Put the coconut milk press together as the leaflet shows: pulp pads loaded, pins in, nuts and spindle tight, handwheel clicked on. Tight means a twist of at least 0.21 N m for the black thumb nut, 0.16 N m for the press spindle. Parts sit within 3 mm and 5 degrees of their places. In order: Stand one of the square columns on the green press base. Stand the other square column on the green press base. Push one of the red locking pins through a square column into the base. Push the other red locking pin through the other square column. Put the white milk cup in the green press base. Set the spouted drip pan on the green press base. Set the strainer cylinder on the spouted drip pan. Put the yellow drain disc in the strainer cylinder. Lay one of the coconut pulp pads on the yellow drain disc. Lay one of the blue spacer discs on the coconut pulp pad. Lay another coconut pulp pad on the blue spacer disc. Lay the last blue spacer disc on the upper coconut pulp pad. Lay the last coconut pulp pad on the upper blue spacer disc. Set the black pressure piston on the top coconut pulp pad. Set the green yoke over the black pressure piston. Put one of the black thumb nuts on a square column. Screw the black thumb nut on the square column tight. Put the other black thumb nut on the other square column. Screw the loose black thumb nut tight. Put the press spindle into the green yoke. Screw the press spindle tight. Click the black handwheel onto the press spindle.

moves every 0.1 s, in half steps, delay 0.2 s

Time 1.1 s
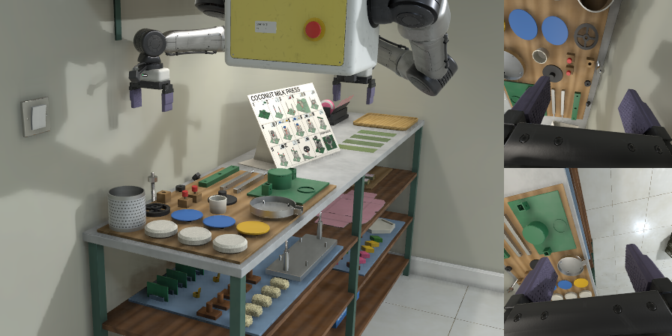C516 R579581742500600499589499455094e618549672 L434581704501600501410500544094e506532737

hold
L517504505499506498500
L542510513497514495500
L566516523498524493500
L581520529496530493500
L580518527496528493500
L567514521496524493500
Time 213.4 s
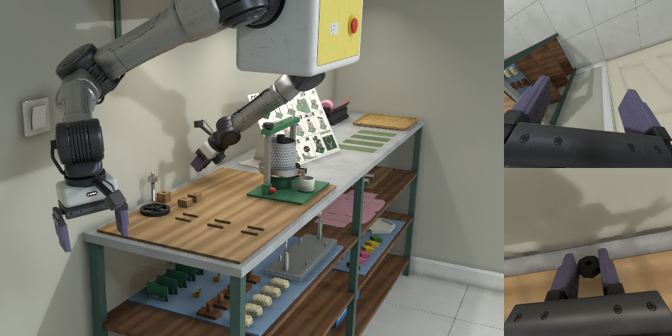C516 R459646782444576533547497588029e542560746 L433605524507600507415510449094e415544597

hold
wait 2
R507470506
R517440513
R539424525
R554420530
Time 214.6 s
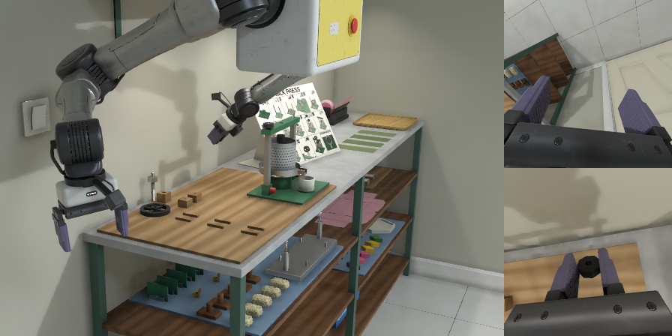C516 R474623791441574531544498590029e562539758 L433605524507600507415510449094e415544597

R559456526499472527500
R561458526499474527500
R560462524499474527500
R561462520499474529500
R564464517499474529500
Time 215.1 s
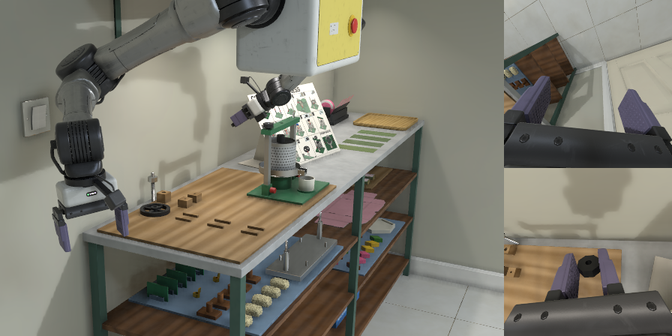C516 R491610799420558513521507598028e573524761 L433605524507600507415510449094e415544597

R566464515501474529500
R567464513501474529500
R568466509500476531500
R569468503500478531500
R571468498502478532500
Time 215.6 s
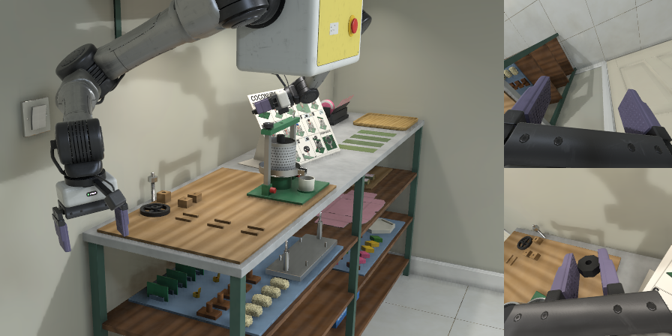C516 R509600804407535491494509599028e576523760 L433605524507600507415510449094e415544597

R571470489502478532500
R573474471501482529500
R574482453500486523500
R560492429499492512500
R538502411498496506500
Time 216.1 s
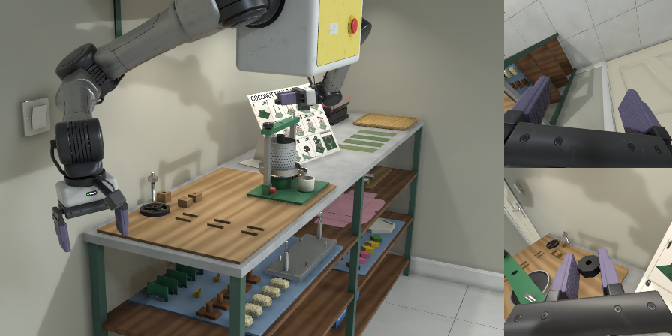C516 R529592802404508473473502596028e577530757 L433605524507600507415509449094e415544597

R516506413
R502508430
R497506462
R499504487
hold
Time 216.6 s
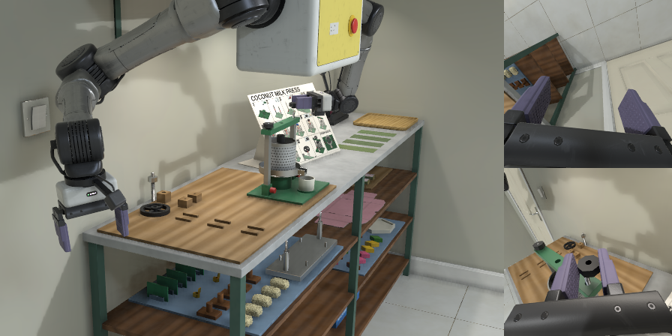C516 R538592782405502469469501595028e586519757 L433605524507600507415509449094e415544597

hold
R499508502
R499516504499500502500
R499520502
R500518500
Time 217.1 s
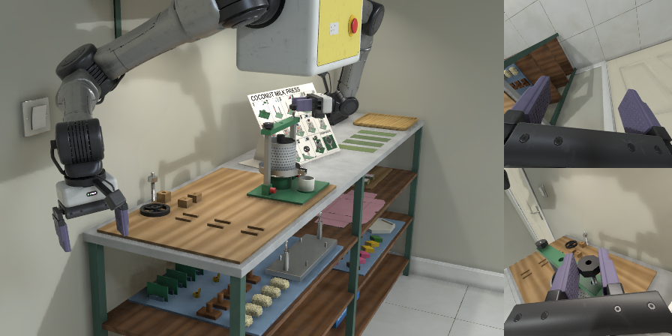C516 R538594781405502469469501595028e586519757 L433605524507600507415510449094e415544597

R500510500
hold
hold
hold
R500506500
R500512500500500500514
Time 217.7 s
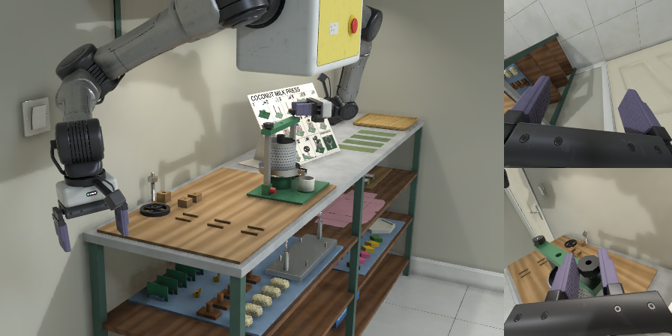C516 R538597781405501469469501595028e585524756 L433605524507600507415509449094e415544597

R500508500500500500511
R500502500
hold
hold
hold
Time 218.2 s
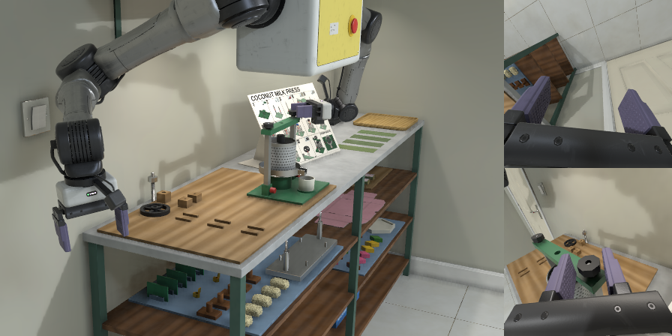C516 R538598781405501469469501595039e584525756 L433605524507600507415510449094e415544597

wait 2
R517482505
R534462511
R532452512506500500500
R517452506514500502500
R503468503535498501500
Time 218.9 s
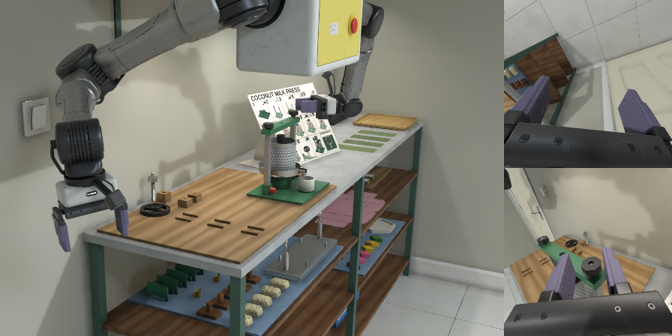C516 R543593782405502469469500595039e586522756 L433605524507600507415510449094e415544597

R500486500551496501500
R498494499560494501500
R498496499562492500500
R498496499562490500500
R498496499560488499500
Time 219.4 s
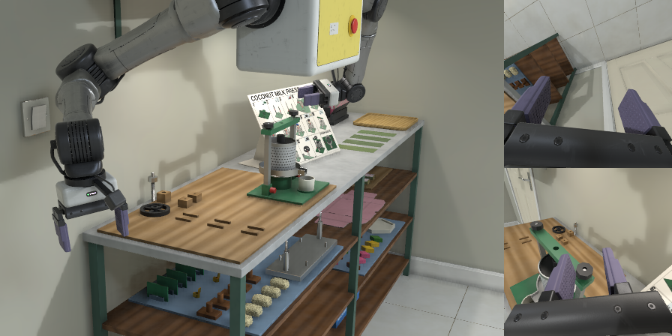C516 R544587783406514469466461586039e588509757 L433605524507600507415510449094e415544597

R498498499560486499500
R498498499560484499500
R496498499560482501500
R496498499558480500500
R496498499556478498500
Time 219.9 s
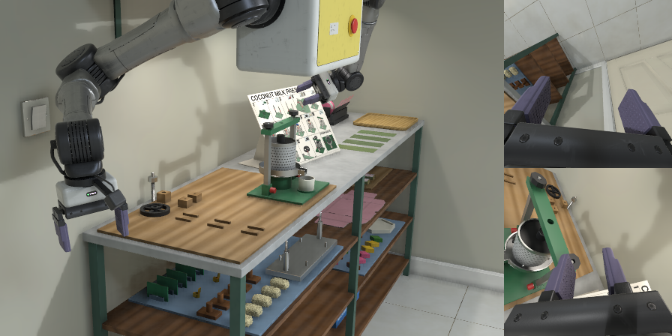C516 R543585783410533471457422545039e590499757 L433605524507600507415510449094e415544597

R497498497556476498500
R498500499556474498500
R496500499556472498500
R496500499554470498500e510480492
R496502499552468497500
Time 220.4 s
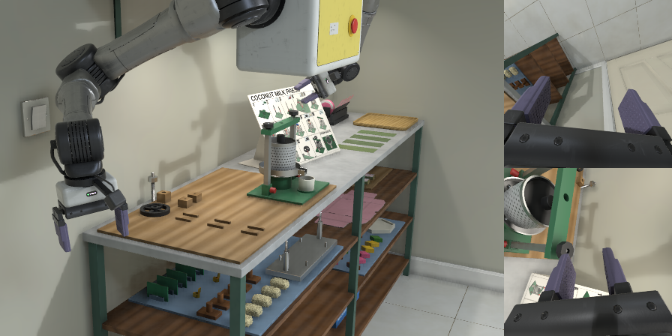C516 R542584782417549474452413487039e591491756 L433605524507600507415510449094e415544597

R496504499550466497500
R496504499549464496500
R496502499549462496500
R496504499547460494500
R496506499545460493500
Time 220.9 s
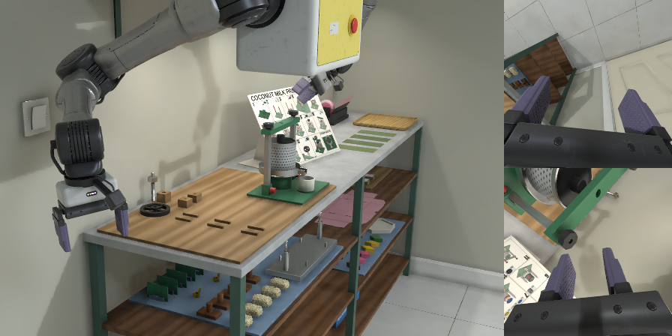C516 R540584781427564476464434434039e593486754 L433605524507600507415509449094e415544597

R496506499543458495500
R497504497543456495500
R497504497541454494500
R496506499539452492500
R498506499537452491500
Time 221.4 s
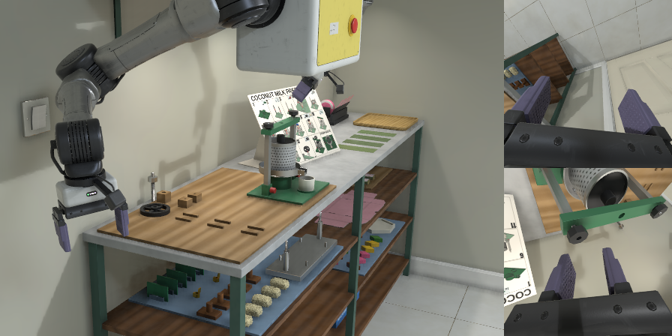C516 R539585780440578480495472404039e593483753 L433605524507600507415510449094e415544597

R498506499535452493500
R498506499534450490500
R498506499532448490500
R498506499530448489500
R499506498528446489500
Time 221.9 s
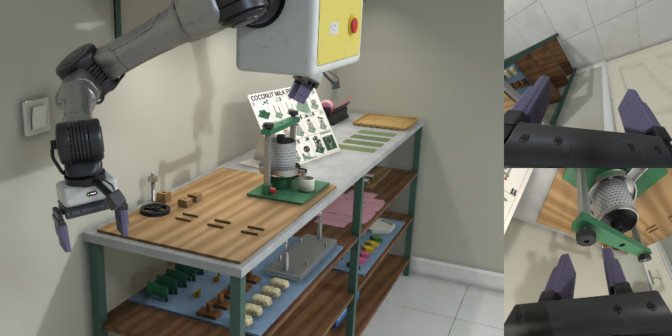C516 R538587779456589484541504409039e591481754 L433605524507600507415510449094e415544597

R498506499526446488500
R498506499524446488500
R498504499522444487500
R498504499520442487500
R498506499518444486500e468490510
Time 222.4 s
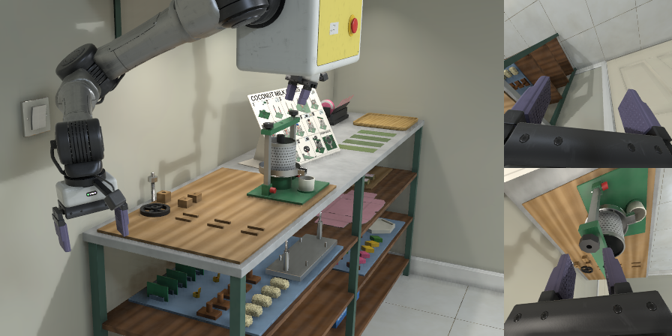C516 R538589779474596489582516444039e586478756 L433605524507600507415510449094e415544597

R501506498517444484500
R500504500515442483500
R498504499510446484500
R498502499508452486500
R498502499507462489500
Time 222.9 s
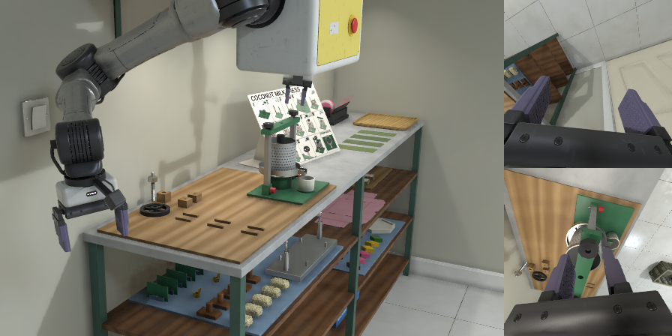C516 R538590779492600496600507498039e578476758 L433605524507600507415510449094e415544597

R500502500504476493500
R500502500501488496500
R500500500
hold
hold
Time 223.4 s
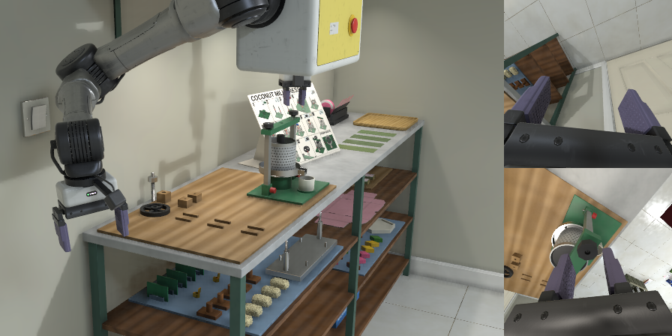C516 R538591779501600499597499524039e575477759 L433605524507600507415510449094e415544597

R500516500500504500500
R500530500
R501534498500502500500
R500528500
R500522500
R502516501
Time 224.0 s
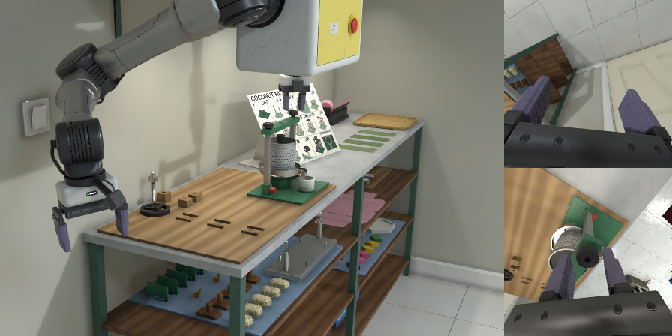C516 R538596779501600499598499522039e577483760 L433605524507600507415509449094e415544597

R500508500
hold
hold
R500500500500500500481
hold
hold
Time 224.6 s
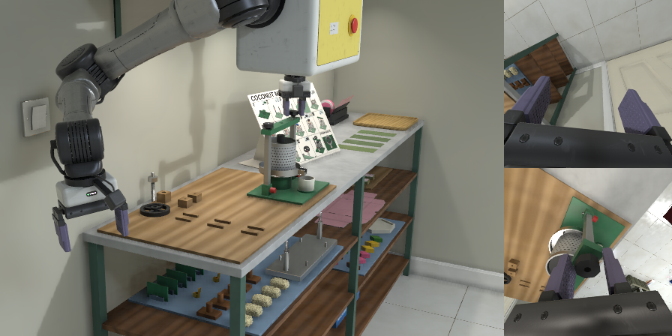C516 R538600779501600499598499522039e578487761 L433605524507600507415510449094e415544597

hold
hold
hold
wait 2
R500500500500508500500
R500500500500544500500
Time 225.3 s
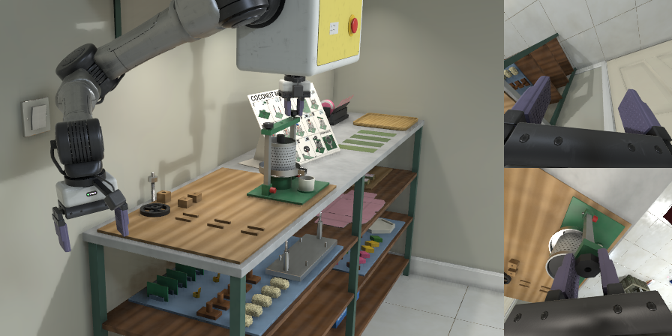C516 R538600779501600499598499522028e578487761 L433605524507600507415510449094e415544597

R500500500500582500490
R500500500500598500500
R500500500500600500500e496496501
R500500500500600500500
R500500500500602500500
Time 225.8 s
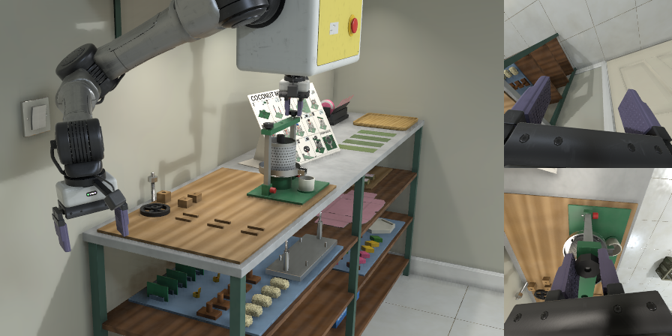C516 R537600778500600498596499471028e578487761 L433605524507600507415509449094e415544597

R500500500500602500500
R500500500500600500500
R502500501500602500500
R502500501500602500500e496496501
R500500500500600500500
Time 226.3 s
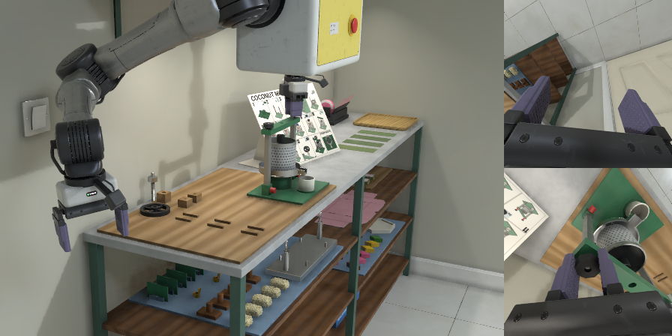C516 R536600779499600499530499405028e578487761 L433605524507600507415509449094e415544597

R500500500500600500500
R500500500500602500500
R500500500500602500500e496498501
R500500500500602500500
R500500500500602500500
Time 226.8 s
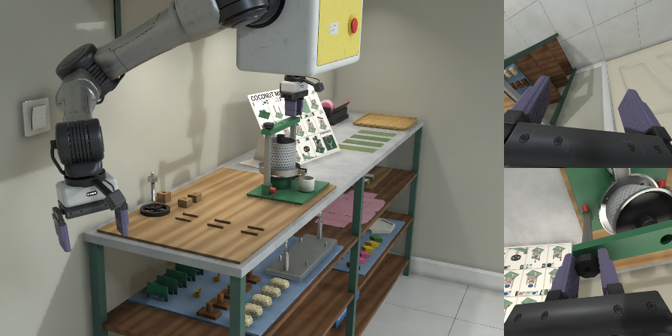C516 R536600780498600501438499421028e577486761 L433605524507600507415510449094e415544597

R500500500498600499500
R500500500498600499500e493500502
R500500500500602500500
R501500498500602500500
R501500498500602500500
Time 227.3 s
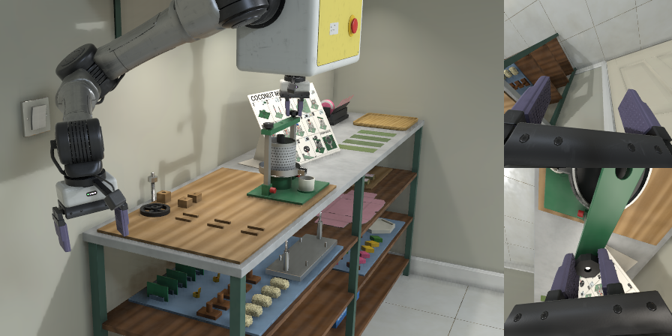C516 R536600781499600502400499506028e576486761 L433605524507600507415509449094e415544597

R498500499500602500500
R498500499500602500500
R500500500500594500514e491496502
R500502500499564502510
R500502500500530500500
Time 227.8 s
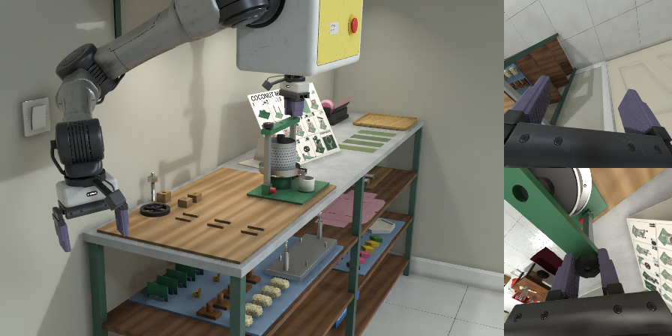C516 R537600781501600502449499586028e576486761 L433605524507600507415510449094e415544597

R500500500500510500500
hold
R500500500
hold
hold
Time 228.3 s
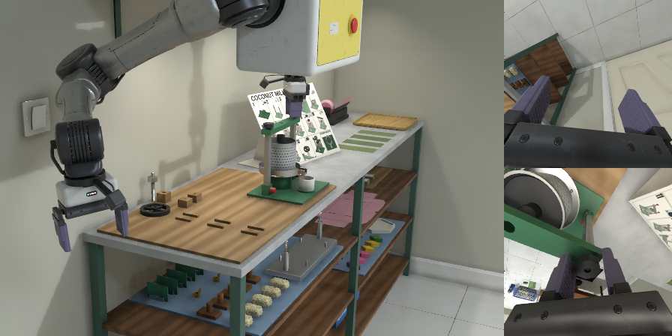C516 R538600780501600501478499598038e575485761 L433605524507600507415510449094e415544597

hold
R500500500500456500500
R500498500500414500500
R500498500500400500500
R500500500500400500500
R500500500500398500500
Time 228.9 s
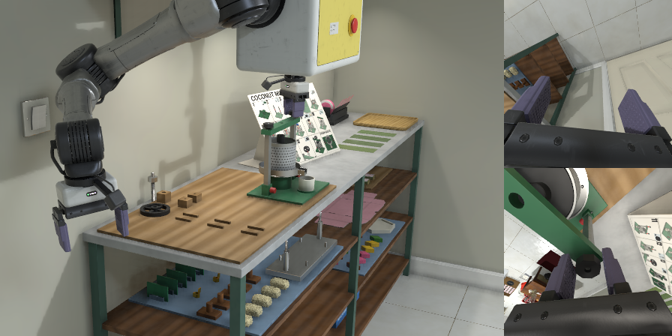C516 R537600781501600502440499580038e575485761 L433605524507600507415510449094e415544597

R500498500500398500500
R500498500500400500500
R500500500500400500500e496498501
R500500500500398500500
R500500500500398500500
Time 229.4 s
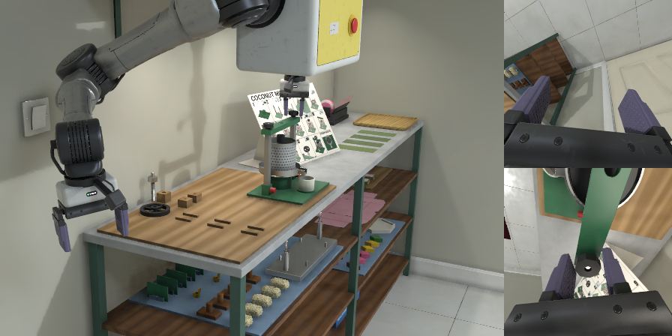C516 R536600781499600501400499496038e577486761 L433605524507600507415510449094e415544597

R500500500500398500500
R500500500500400500500
R500500500500400500500
R500500500500398500500
R500500500500398500500
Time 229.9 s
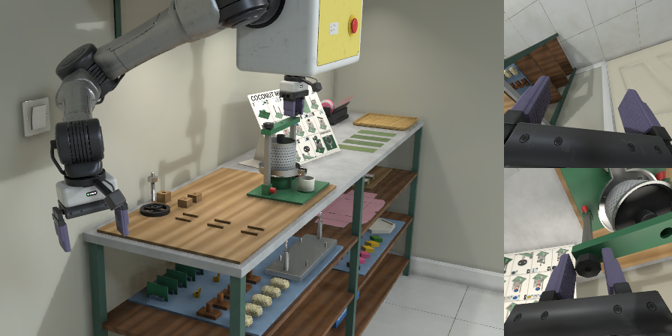C516 R536600780499600500447499415038e577486761 L433605524507600507415509449094e415544597

R500500500500400500500e496498501
R500500500500398500500
R500500500500398500500
R500500500500400500500
R500500500500400500500
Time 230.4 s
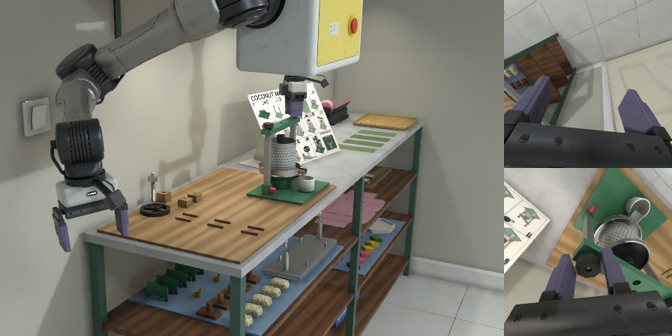C516 R536600779499600499540499408038e577486761 L433605524507600507415510449094e415544597

R500500500500398500500
R500500500500398500500
R500500500500400500500
R500500500500406500500
R500500500500436500500
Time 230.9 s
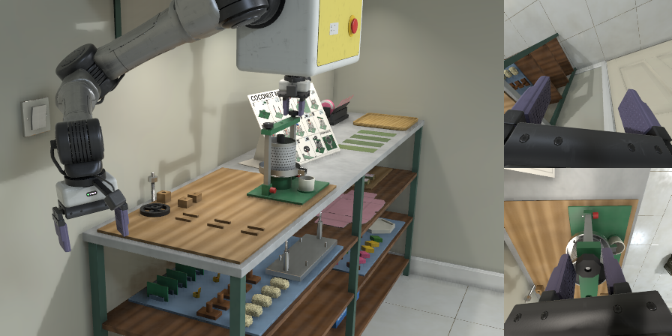C516 R537600779500600499598500481038e578487761 L433605524507600507415510449094e415544597

R500500500500470500500
R500500500500490500500
hold
hold
R500500500500500500483
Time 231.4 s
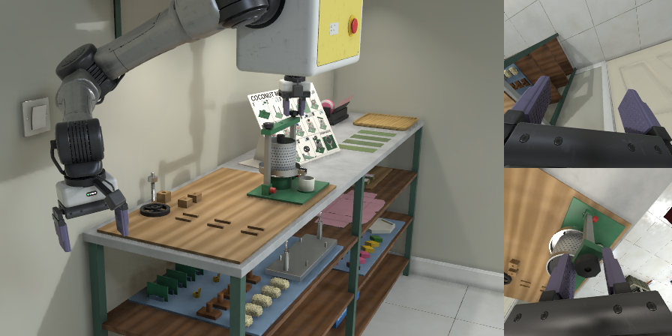C516 R537600779501600499598500522038e579487760 L433605524507600507415510449094e415544597

hold
hold
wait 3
R500500500500506500500
R500500500500542500500e493498502
R500500500500582500490
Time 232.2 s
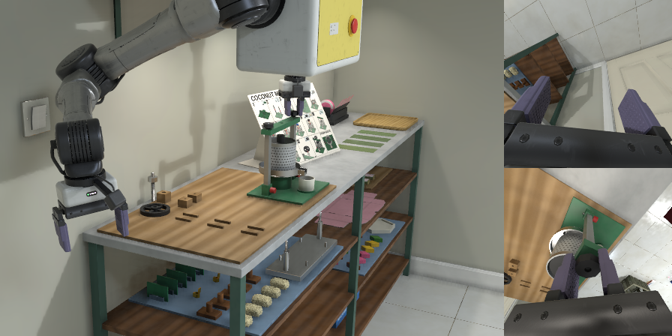C516 R537600779501600499598500522029e579487760 L433605524507600507415510449094e415544597

R500500500500598500500
R500500500500602500500
R500500500500602500500
R500500500500602500500e496496501
R500500500500602500500
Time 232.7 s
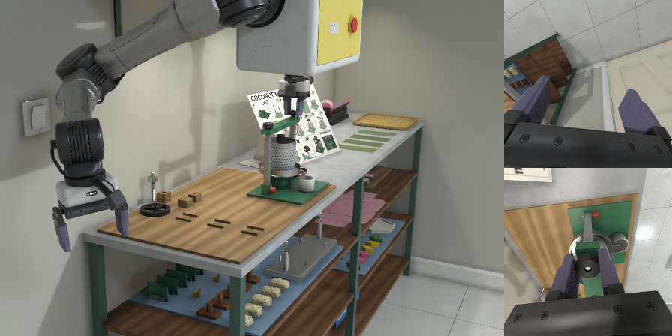C516 R537600778500600499588500453029e578487761 L433605524507600507415509449094e415544597

R500500500500600500500
R500498500500600500500
R500498500500602500500
R500498500500602500500e491496502
R500498500500602500500
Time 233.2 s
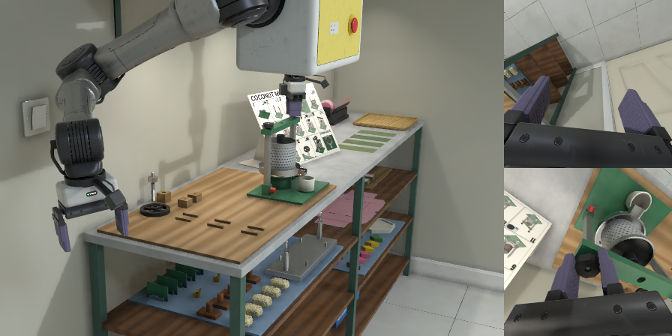C516 R536600779499600500511500401029e578487761 L433605524507600507415509449094e415544597

R500500500500602500500
R500500500499602502500
R500500500499600502500
R500500500500600500500
R500500500500602500500e496496501
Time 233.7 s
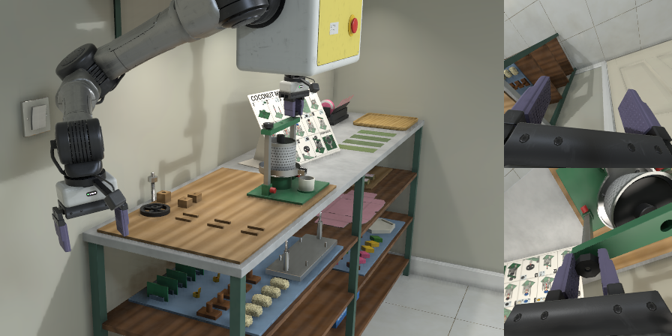C516 R536600780499600501424500435029e577486761 L433605524507600507415510449094e415544597

R500500500500602500500
R500500500500602500500
R500500500500602500500e496496501
R500500500500600500500
R500500500500600500500
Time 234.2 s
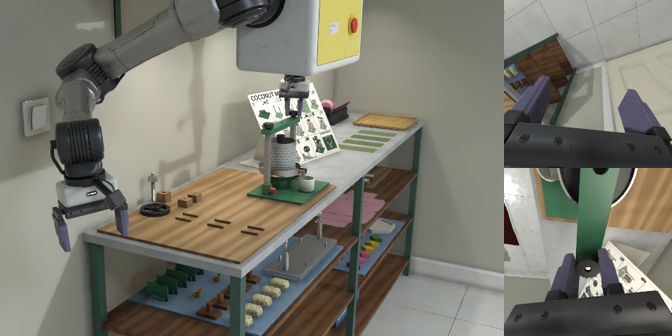C516 R537600781500600502403500526029e577486761 L433605524507600507415509449094e415544597

R500500500500602500500
R500500500500596500514
R500500500500564500509e494492500
R500500500500530500500
R500500500500510500500
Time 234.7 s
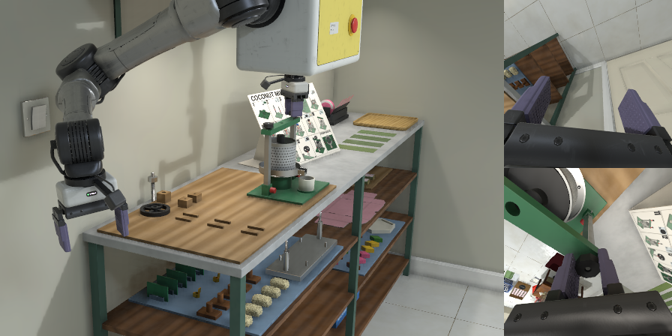C516 R538600780501600501465500594029e576486761 L433605524507600507415510449094e415544597

hold
hold
hold
hold
hold
R500500500500456500500
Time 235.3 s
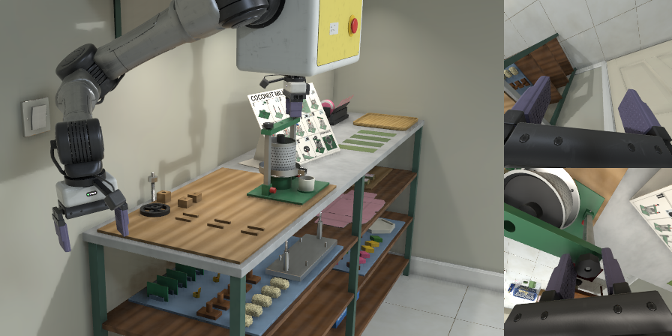C516 R538600780501600501478499598038e575485761 L433605524507600507415510449094e415544597

R500500500500414500500
R500500500500400500500
R500500500500400500500
R500500500500398500500
R500500500500398500500
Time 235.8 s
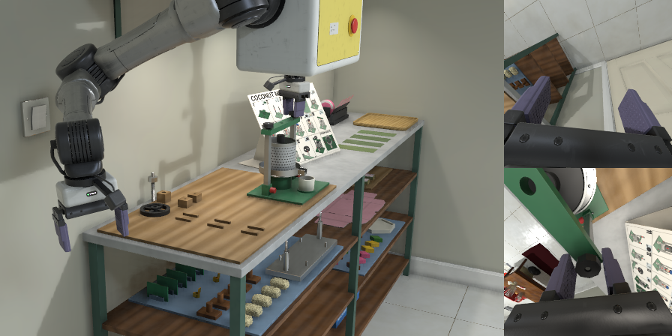C516 R537600781501600501426500567038e576486761 L433605524507600507415510449094e415544597

R500500500500400500500
R500500500500400500500
R500500500500398500500e496496501
R500500500500398500500
R500500500500398500500
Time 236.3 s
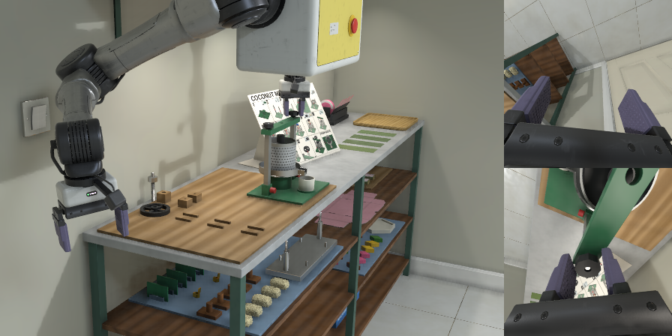C516 R536600780499600501403500477038e577487761 L433605524507600507415510449094e415544597

R501500498500400500500
R500500500500400500500
R500500500500398500500
R500500500500398500500
R500500500500398500500
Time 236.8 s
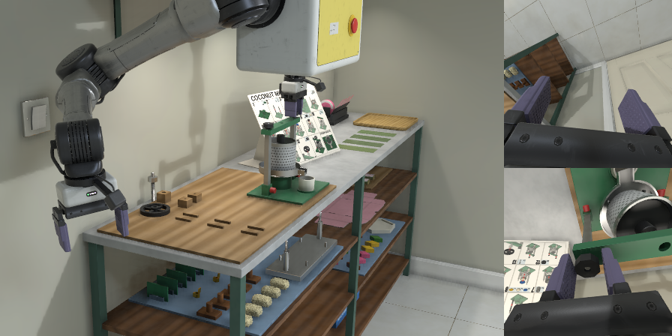C516 R536600779499600500464500407038e577487761 L433605524507600507415509449094e415544597

R500500500500400500500
R500500500500400500500
R500500500500398500500
R502500501500398500500e496496501
R500500500500400500500
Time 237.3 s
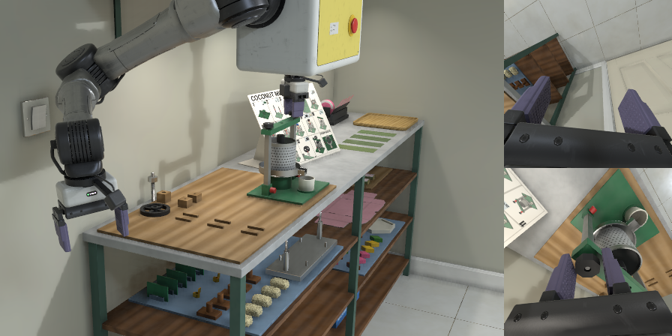C516 R536600778499600499557500418038e578487761 L433605524507600507415510449094e415544597

R499498502500400500500
R500500500500398500500
R500500500501404498500
R500500500501436498500
R500500500500470500500
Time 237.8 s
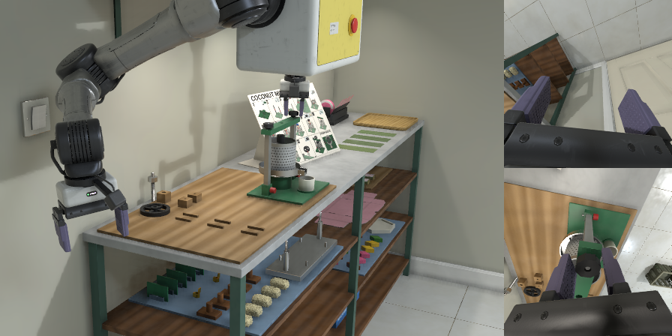C516 R537600779500600499600500500038e578487761 L433605524507600507415510449094e415544597

hold
hold
hold
R500498500500500500483
hold
hold
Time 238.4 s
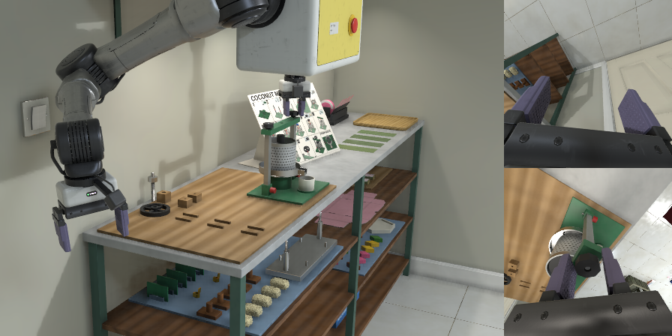C516 R538600779501600499598499522038e578487761 L433605524507600507415510449094e415544597

hold
hold
hold
R500502500500524500500
R500502500500564500500
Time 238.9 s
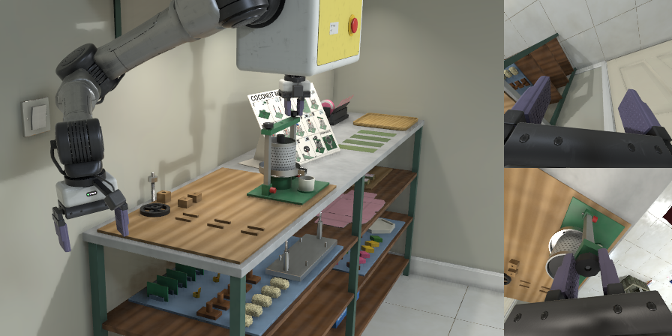C516 R538600779501600499598499522029e578487761 L433605524507600507415510449094e415544597

R500502500500592500500e496498501
R500502500500600500500
R500502500500602500500
R500502500500602500500
R500502500500602500500
